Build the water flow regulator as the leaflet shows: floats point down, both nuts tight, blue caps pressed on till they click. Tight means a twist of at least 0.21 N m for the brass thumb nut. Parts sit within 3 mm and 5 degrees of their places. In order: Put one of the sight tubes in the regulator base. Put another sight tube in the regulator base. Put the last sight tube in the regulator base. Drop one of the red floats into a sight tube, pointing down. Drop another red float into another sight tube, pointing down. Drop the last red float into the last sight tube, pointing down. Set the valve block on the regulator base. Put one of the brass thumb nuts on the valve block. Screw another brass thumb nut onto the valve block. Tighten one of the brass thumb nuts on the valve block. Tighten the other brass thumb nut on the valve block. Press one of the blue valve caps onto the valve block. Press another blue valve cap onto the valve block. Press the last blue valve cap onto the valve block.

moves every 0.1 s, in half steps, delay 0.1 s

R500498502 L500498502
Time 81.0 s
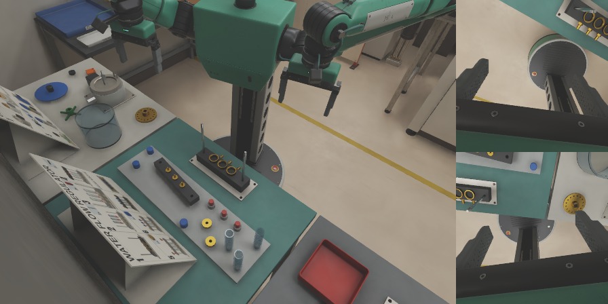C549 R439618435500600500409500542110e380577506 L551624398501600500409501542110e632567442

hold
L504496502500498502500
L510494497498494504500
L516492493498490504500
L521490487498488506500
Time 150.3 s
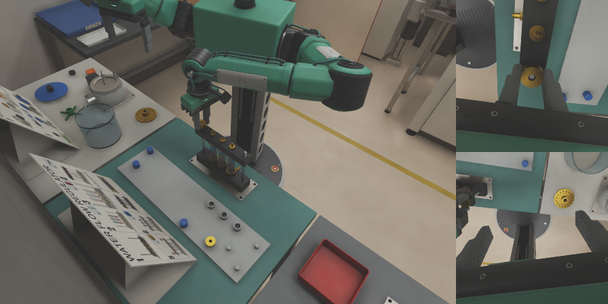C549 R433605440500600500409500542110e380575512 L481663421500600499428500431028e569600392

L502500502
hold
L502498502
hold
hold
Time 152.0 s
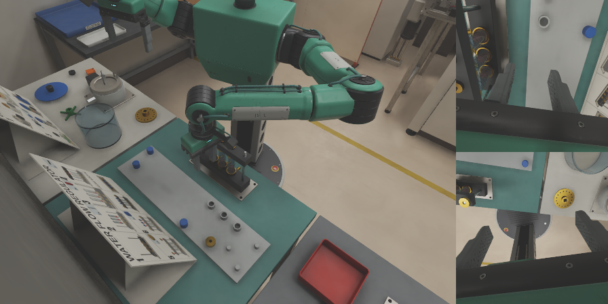C549 R433605440500600500409500542110e380575512 L485666380501600499423500436044e578608390

L512548401500504500500e490532493
L514552403500506500500
L512554405
L511560409498504500500
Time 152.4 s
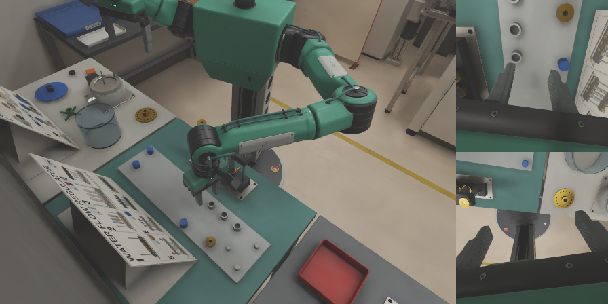C549 R433605440500600500409500542110e380574512 L488677359501600500421501439044e577615388

L509570417498504500500
L508576429498504500500e468544496
L505568456e470536496
L503550478
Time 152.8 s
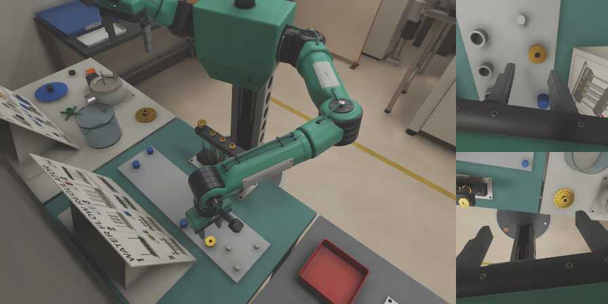C549 R433605440500600500409500542110e380574513 L490692342501600500419501441044e572624387

L500526494
hold
hold
hold
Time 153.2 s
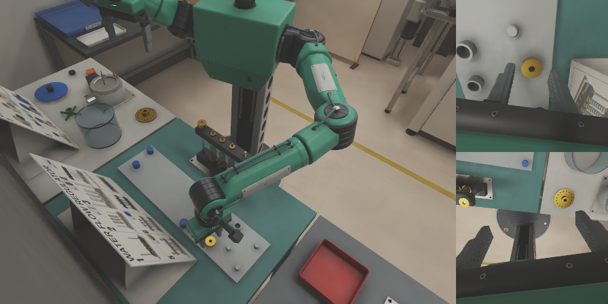C549 R433605440500600500409500542110e380574513 L490697341501600500419501441044e570627387

L500510502
L500522502
L500528502
L502524502
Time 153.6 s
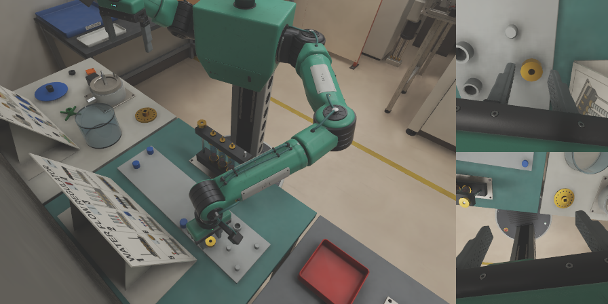C549 R433605440500600500409500542110e380574513 L490700341501600499419501441044e570629387

L502514504
L502504502
hold
L500498502498500500460
L500498502498500500460
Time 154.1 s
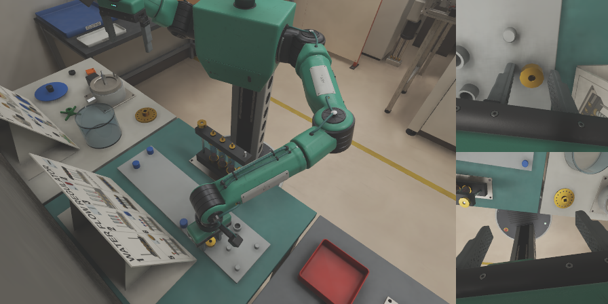C549 R433605440500600500409500542110e380574512 L490703341501600499419501441044e569631387

L502498502500500500462
hold
hold
hold
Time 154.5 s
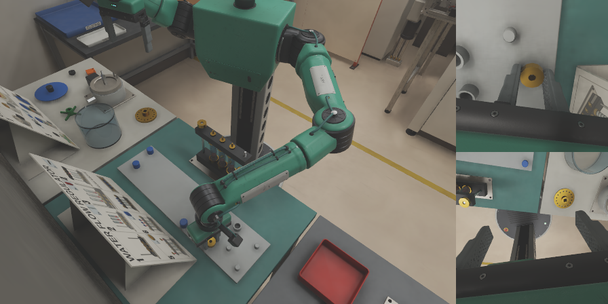C549 R433605440500600500409500542110e380574512 L490703341501600499419500441029e569631387

R510496499498494500500 L500478504
R522498495498486500500 L502454508
R543518485500470500500 L512428525500502500500e522462503
R563544478500456500460 L523416545500504500500e538452504
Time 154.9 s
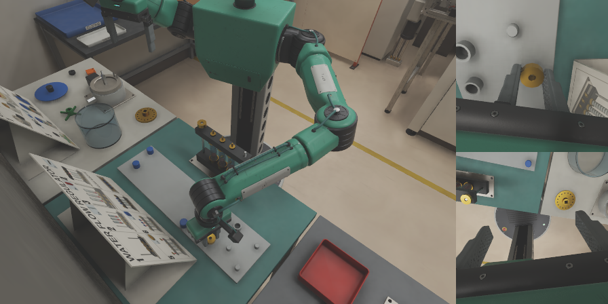C549 R436605439500600499407500535110e380574511 L490697342501600499419500442029e570629387

R573562474500450502460 L532412560500506500500e553452507
R573570474500448500460 L536418572e559456510
R573574474500448500460 L539424578502506500500
R571576474500450500475e524526428 L539426580502506500500
